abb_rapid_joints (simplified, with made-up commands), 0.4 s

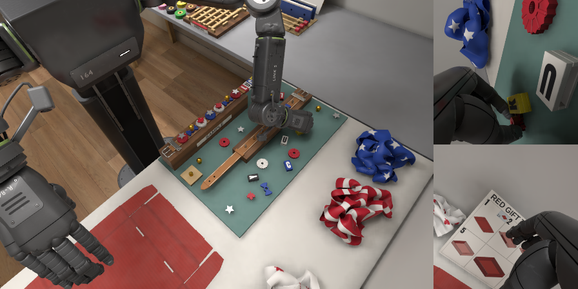R joints 129 48 -110 97 89 -71 49, 572 -221 400, 0 0 -100, 100 0 0, 81, tips 13 -10 103, 18 89 104, 3 89 105, -11 90 102, -24 88 86. L joints 90 37 -137 89 42 -79 83, 526 381 24, -24 65 -72, -94 -35 0, 3, tips 12 -28 105, 13 -50 106, 5 -37 62, -8 -34 56, -18 -33 50. Torso joints 738. Base. Camera 772 -135 723, -46 31 -83, 67 74 -9
T_ROB_R: MoveAbsJ [129.0,48.1,-110.2,96.8,89.0,-71.3,48.6], v10, fine, tool0;
T_ROB_R: g_MoveTo 80.6;
T_ROB_R: Set_thumb [12.5,-10.3,103.3];
T_ROB_R: Set_index [17.7,89.0,104.3];
T_ROB_R: Set_middle [3.3,89.5,105.3];
T_ROB_R: Set_ring [-10.6,89.9,102.2];
T_ROB_R: Set_little [-23.7,87.9,85.8];
T_ROB_L: MoveAbsJ [89.9,36.8,-137.4,89.0,41.9,-79.0,83.2], v10, fine, tool0;
T_ROB_L: g_MoveTo 2.8;
T_ROB_L: Set_thumb [12.5,-28.2,105.0];
T_ROB_L: Set_index [13.2,-50.3,105.7];
T_ROB_L: Set_middle [5.5,-36.8,62.0];
T_ROB_L: Set_ring [-8.2,-34.0,55.6];
T_ROB_L: Set_little [-17.9,-32.8,49.9];
Set_torso [737.5];
Set_base [0.0,0.0,0.0];

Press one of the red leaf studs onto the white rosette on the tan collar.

T_ROB_L: MoveAbsJ [89.9,36.8,-137.4,89.0,41.8,-79.0,83.2], v10, fine, tool0;
T_ROB_L: g_MoveTo 0.0;
T_ROB_L: Set_thumb [13.6,-37.6,101.7];
T_ROB_L: Set_index [14.3,-41.4,102.7];
T_ROB_L: Set_middle [5.5,-36.9,58.3];
T_ROB_L: Set_ring [-8.2,-34.0,52.3];
T_ROB_L: Set_little [-17.0,-32.9,47.1];
Set_base [-0.1,0.1,0.0];
